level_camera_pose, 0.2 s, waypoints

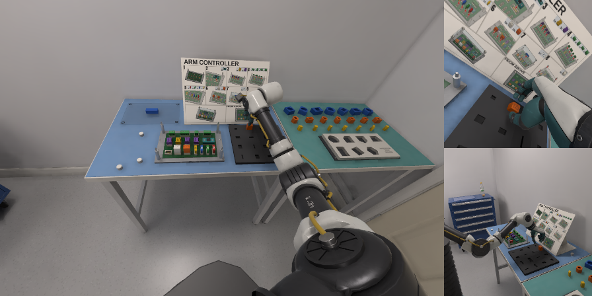R 168 495 648, 0 100 0, -11 0 99, 31, tips 15 24 124, 24 69 125, 6 70 125, -10 40 66, -21 39 60. Base. Head -36 40. Camera 574, 6 73 68, 100 -9 0
R542624412500600500489500599031t500500500i500500500m500500500r500500500l500500500 B500500500 E500500

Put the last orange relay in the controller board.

R545625415500600500489500599030
